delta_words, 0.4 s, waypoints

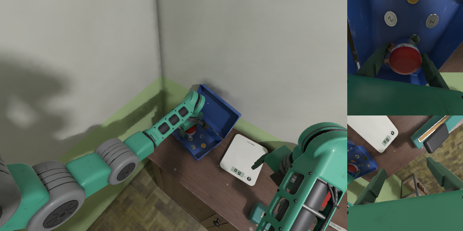R 287 529 130, 0 100 0, 46 0 -89, 104. L 83 783 455, 0 100 0, -80 0 -60, 80. Base. Camera 809, 0 81 58, 100 0 0

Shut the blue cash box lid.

L right 4 up 84 tipaway 0 B500500500
